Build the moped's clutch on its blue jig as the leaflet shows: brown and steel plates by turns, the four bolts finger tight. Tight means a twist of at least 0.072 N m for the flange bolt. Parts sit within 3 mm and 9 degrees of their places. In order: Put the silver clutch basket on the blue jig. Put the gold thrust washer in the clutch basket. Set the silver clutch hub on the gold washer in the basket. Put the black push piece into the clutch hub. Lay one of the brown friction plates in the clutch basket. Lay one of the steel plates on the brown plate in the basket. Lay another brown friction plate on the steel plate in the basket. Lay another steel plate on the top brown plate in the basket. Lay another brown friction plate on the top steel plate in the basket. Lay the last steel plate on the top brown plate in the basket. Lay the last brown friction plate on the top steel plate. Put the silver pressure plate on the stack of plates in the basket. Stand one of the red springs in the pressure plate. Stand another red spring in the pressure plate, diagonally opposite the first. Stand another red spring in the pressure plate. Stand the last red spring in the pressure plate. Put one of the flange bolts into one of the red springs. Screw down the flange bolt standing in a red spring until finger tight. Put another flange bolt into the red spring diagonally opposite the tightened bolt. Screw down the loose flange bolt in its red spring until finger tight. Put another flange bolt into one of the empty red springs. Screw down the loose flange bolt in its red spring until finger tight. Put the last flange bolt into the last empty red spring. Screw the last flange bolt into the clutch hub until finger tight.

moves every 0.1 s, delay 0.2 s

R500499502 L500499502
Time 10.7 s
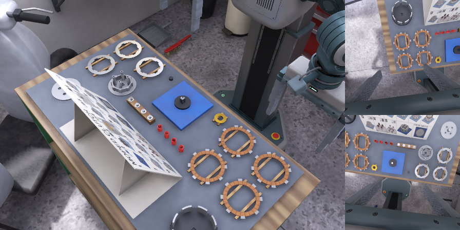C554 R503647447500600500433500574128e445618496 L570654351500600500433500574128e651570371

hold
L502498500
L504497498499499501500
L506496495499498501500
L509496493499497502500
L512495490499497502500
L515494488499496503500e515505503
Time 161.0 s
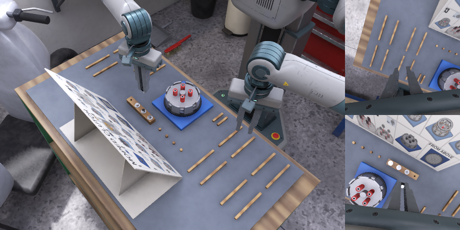C554 R478703427499600500406499534009e442640502 L550691376500600500405500531024e630636348

R562479497501452499500
R560480497501454499500
R555482497500457500500
R543491498500466500500
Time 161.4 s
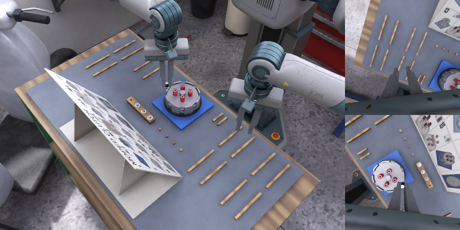C554 R498696426499600500402499480009e447636490 L550691376500600500405500531024e629636348

R530502499500475500500
R517510501
R508512501
R503512502500498499500
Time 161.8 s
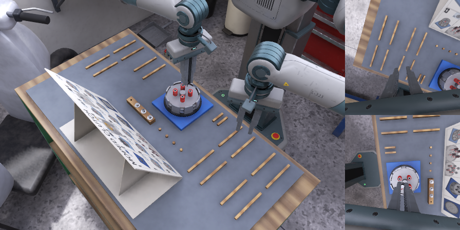C554 R512694424499600500416499446009e452635483 L550691376500600500405500531024e629636348

R502511501
R501507501
hold
hold
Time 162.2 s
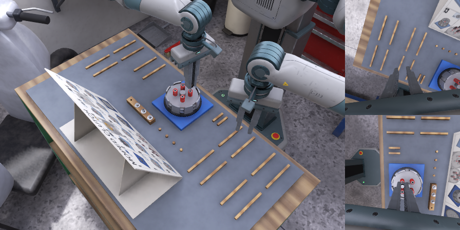C554 R513698424500600501418500443009e452638483 L550691376500600500405500531024e629636348

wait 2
R500500502
hold
R501502502
R501503502
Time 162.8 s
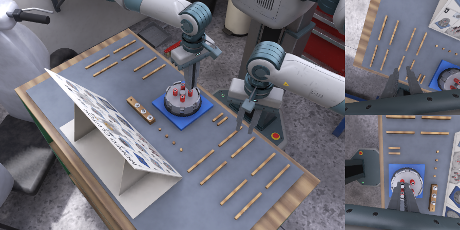C554 R513698424500600501418500443009e452638483 L550691376500600500405500531024e629636348

R501504501
R501505501
R501506501
R500499501
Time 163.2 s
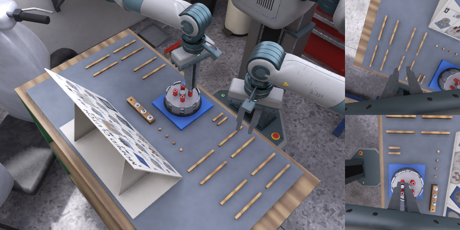C554 R513699424500600501418500443009e453639483 L550691376500600500405500531024e629636348

hold
hold
hold
hold
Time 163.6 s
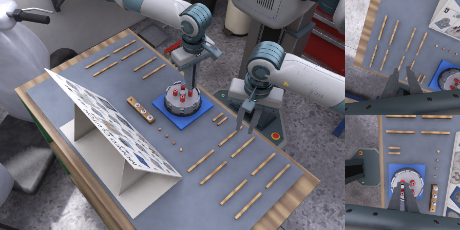C554 R513699424500600501418500443009e453639483 L550691376500600500405500531024e629636348

hold
R501499502
hold
R500498502
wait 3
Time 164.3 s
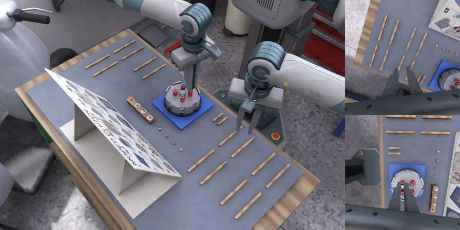C554 R513699424500600501418500443009e453638483 L550691376500600500405500531024e629636348

R501500501
R501501501
R501502501
R500502502
R500503502
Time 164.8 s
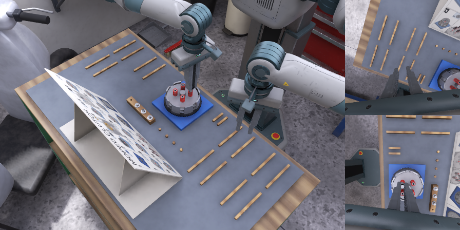C554 R514699424500600501418500443009e453639482 L550691376500600500405500531024e629636348

R500504502
R500506502
R500499502
hold
hold
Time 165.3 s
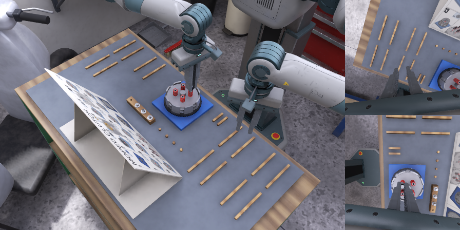C554 R514699424500600500418500443009e453639483 L550691376500600500405500531024e629636348

hold
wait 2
R500498501
R500496501
hold
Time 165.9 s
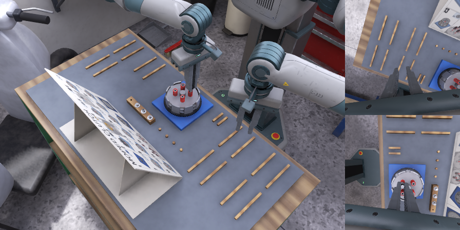C554 R514699425500600501418500443009e453639483 L550691376500600500405500531024e629636348

hold
hold
hold
R500499502503500502500
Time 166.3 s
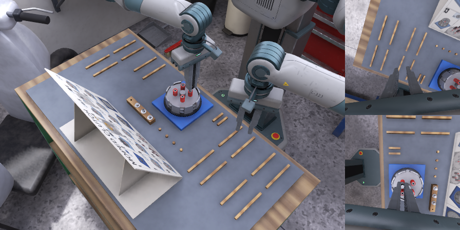C554 R514699424500600501418500443009e453638482 L550691376500600500405500531024e629636348

R499498501508500506500e513487481
R499498501510500508500e517482476
R500498500508500506500
Re507488490
R499500502
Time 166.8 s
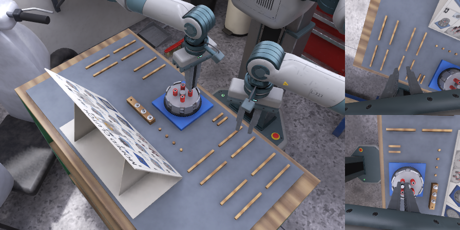C554 R513698424494599508418500443009e457634477 L550691376500600500405500531024e629636348

R499500503e500491500
R499500502500500500500
R500501501
R500503501
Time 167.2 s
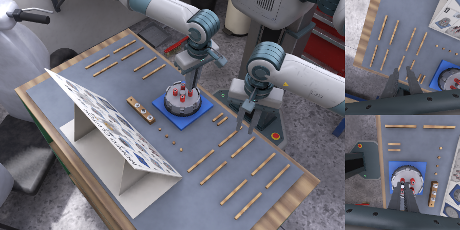C554 R513698424493599511418500443009e457631476 L550691376500600500405500531024e629636348

R500504501
R500505501
R501506502
R501507502
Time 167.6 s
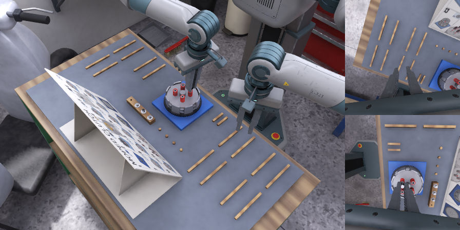C554 R513699424492599511418500443009e457631476 L550691376500600500405500531024e629635348

R501507502
R501506502
R500506502
R500499502
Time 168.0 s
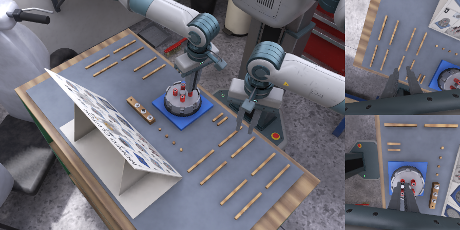C554 R513702425492599511418500443009e457633476 L550691376500600500405500531024e629635348

hold
hold
hold
hold
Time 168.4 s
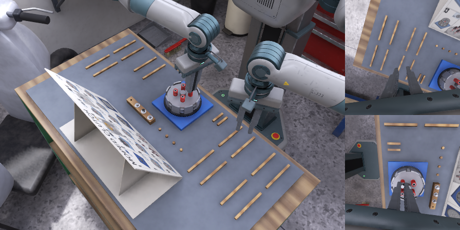C554 R513702425492599511418500443009e457633476 L550691376500600500405500531024e629635348

hold
R500498501
R500496501
hold
R500496501
hold
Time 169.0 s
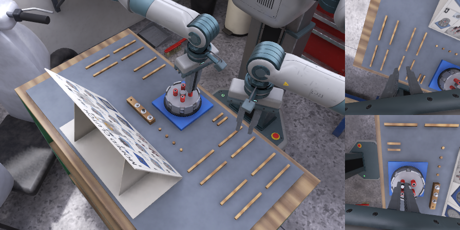C554 R513702425493599511418500443009e457633476 L550691376500600500405500531024e629635348

hold
hold
hold
R501499500
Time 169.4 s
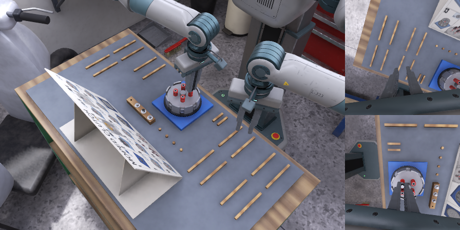C554 R513701425492599511418500443009e457632476 L550691376500600500405500531024e629635348

R502498500
hold
hold
R501500501
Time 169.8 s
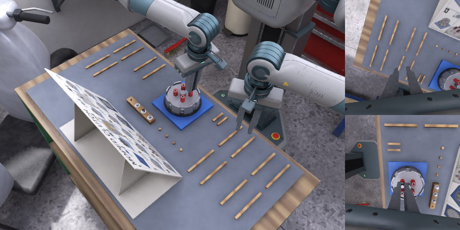C554 R514701424492599511418500443009e458632476 L550691376500600500405500531024e629635348

hold
R500501501
R500502501
R500502501
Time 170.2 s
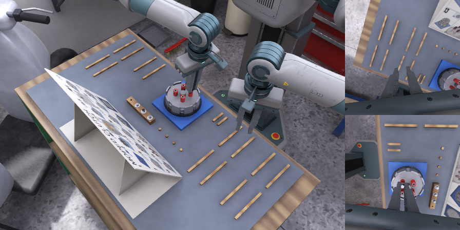C554 R514701424492599511418500443009e458632475 L550691376500600500405500531024e629635348

R500503501
R500504501
R501505501
hold
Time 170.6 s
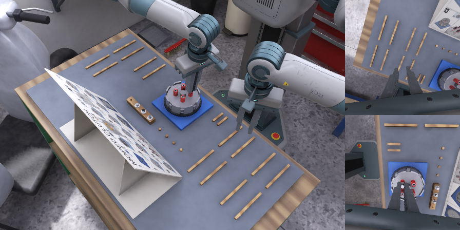C554 R514702424492599511418500443009e458633476 L550691376500600500405500531024e629635348

R500499501
hold
hold
hold
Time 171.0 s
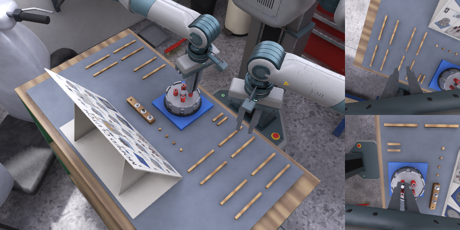C554 R514702424492599511418500443009e458633475 L550691376500600500405500531024e629635348

hold
hold
R500498501
R501497501
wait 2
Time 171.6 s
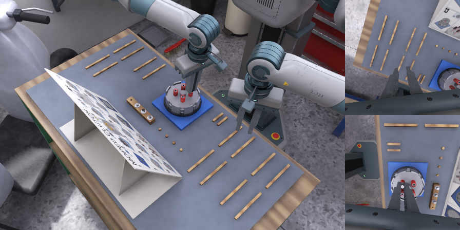C554 R514702424492599511418500443009e458633476 L550691376500600500405500531024e629635348

hold
hold
R500499502
R499499502
R499500502
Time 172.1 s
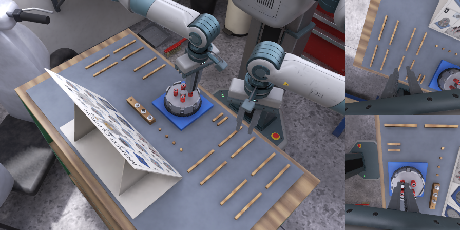C554 R514702424492599511418500443009e458633475 L550691376500600500405500531024e629635348

R500501502
R500501502
R500501502500500500514
R500500502500500500510
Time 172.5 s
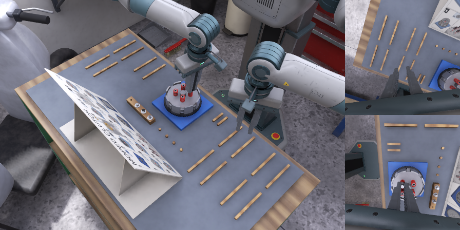C554 R514702424492599511418500443009e457633476 L550691376500600500405500531024e629635348

hold
hold
R500499501499500500500
R500498501497500498500
R500498501494500496500
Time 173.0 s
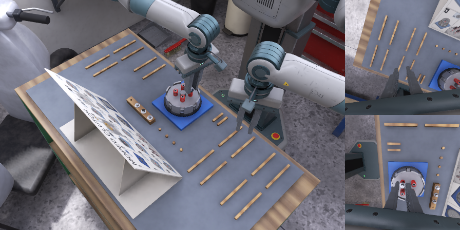C554 R514702425492599511418500443019e457633476 L550691376500600500405500531024e629635348

R500498502492500495500
R500498502491500494500
hold
hold
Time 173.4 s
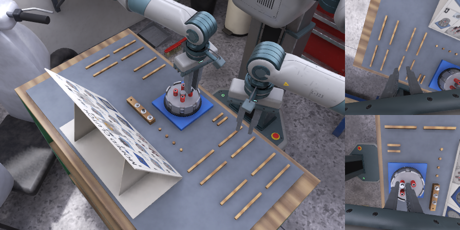C554 R513702424496600505418500443019e454634481 L550691376500600500405500531024e629635348

hold
hold
hold
R500499502499500500500
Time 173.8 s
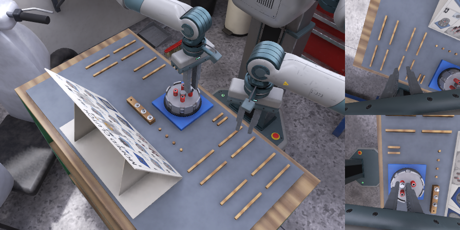C554 R513702424499600501418500443019e452635482 L550691376500600500405500531024e630635348

hold
hold
hold
hold
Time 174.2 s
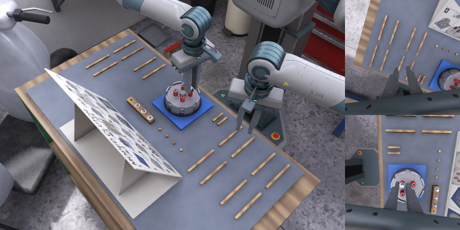C554 R514702425499600500418499443019e452635483 L550691376500600500405500531024e629635348

R500500502
hold
R500500502500500500480
hold
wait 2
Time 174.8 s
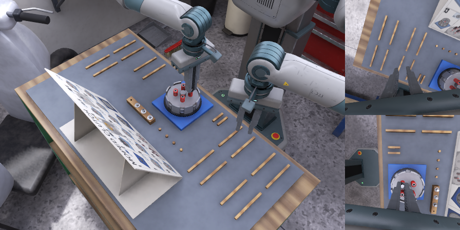C554 R513702425499600500418499443010e452635483 L550691376500600500405500531024e629635348

hold
R501500501
R501501501500504500500
R501501501500523500500
R500501501500546500500
R500501502500563500500
R500501502499572500500
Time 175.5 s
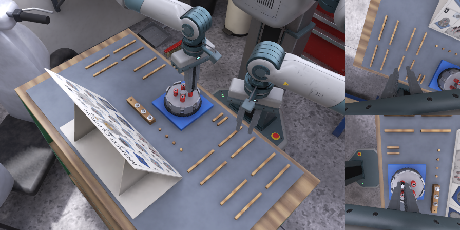C554 R514702425499600500412499453009e452636483 L550691376500600500405500531024e629635348

R500501501499575500500
R500501501499576500500
R500501501499576500500
R500501501499575500500
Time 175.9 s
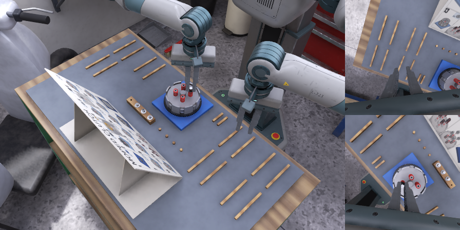C554 R514702425499600500404499529009e452638483 L550691376500600500405500531024e629635348

R500501501499575500500
R500501501500576500500
R500501502500576500500
R500501502500576500500
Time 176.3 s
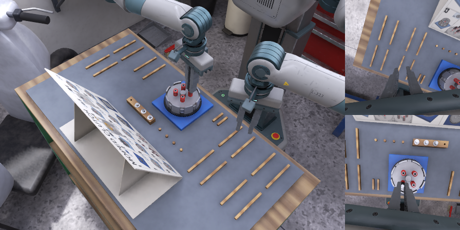C554 R514702424500600500457500590009e453640483 L550691376500600500405500531024e629635348

R500501502499576500500
R499501501499576500500
R499501501500576500500
R499501502500576500500
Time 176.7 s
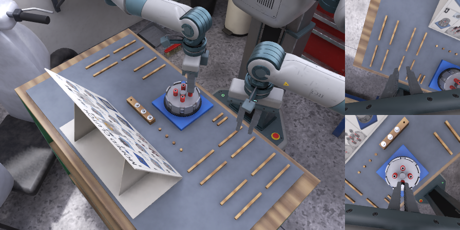C554 R514702424500600500538500592009e453643483 L550691376500600500405500531024e629635348

R500501502500576500500
R500501502499576500500
R500501502500576500500
R500501502500576500500
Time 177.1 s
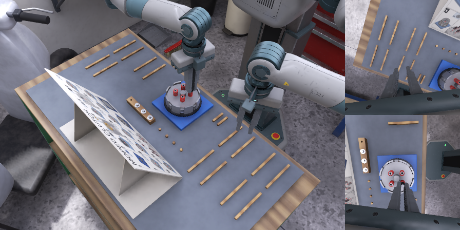C554 R514702424500600500594500533009e454646483 L550691376500600500405500531024e629635348

R500501502500576500500
R500501502500576501500
R500501502500576500500
R501501502500575500500
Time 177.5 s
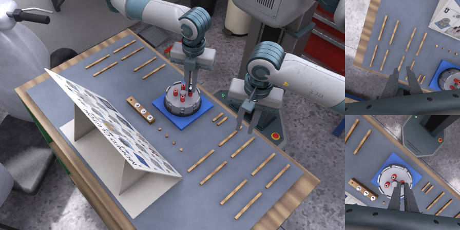C554 R513702424500600500588500452009e454650483 L550691376500600500405500531024e629635348

R501501502500575500500
R501501502500576500500
R501501502500575500500
R501501502500559500500
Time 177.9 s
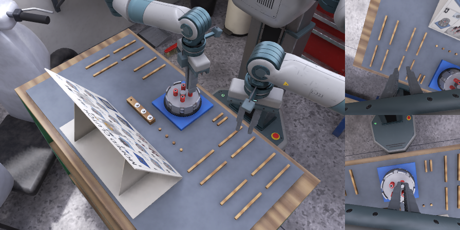C554 R513702424499600500523500403009e456654483 L550691376500600500405500531024e629635348

R501501502500536500500
R500501501500517500500
R500501501
hold
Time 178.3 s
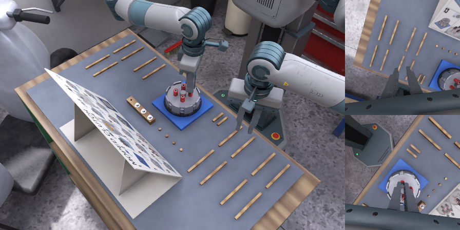C554 R513702425499600500464500407009e457657483 L550691376500600500405500531024e629635348

hold
hold
R500499501
hold
hold
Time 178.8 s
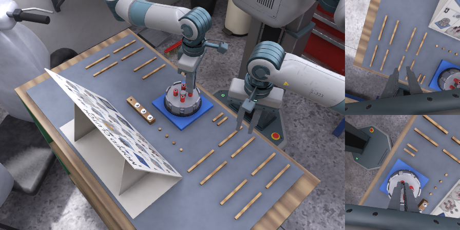C554 R513702424499600500461500408009e457657483 L550691376500600500405500531024e629635348

hold
R500499501500500500515
R500499501500500500510
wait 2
R500499502499496500500e498495501
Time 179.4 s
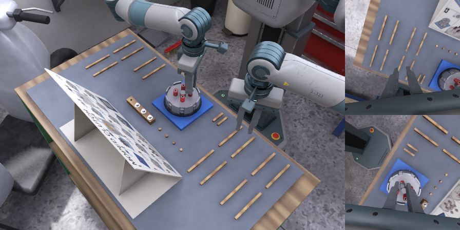C554 R513702424499600501461500408019e457657483 L550691376500600500405500531024e629635348

R501500502499477500500e490468501
R501501502500455500500e486445500
R500501502500437500500e488447500
R500500502500429499500
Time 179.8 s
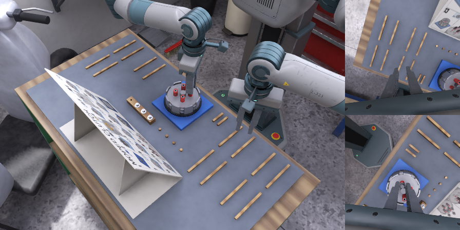C554 R514703424499600500480500402019e454649483 L550691376500600500405500531024e629635348

R500499502500427499500
R500499502500426499500
R500499502500426500500
R501500501500426500500
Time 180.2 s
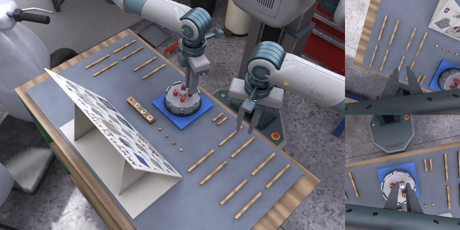C554 R513703424499600500556500417019e453640483 L550691376500600500405500531024e629635348

R501499501500425500500
R500499501500425500500
R500499501500425500500
R500499501500426500500
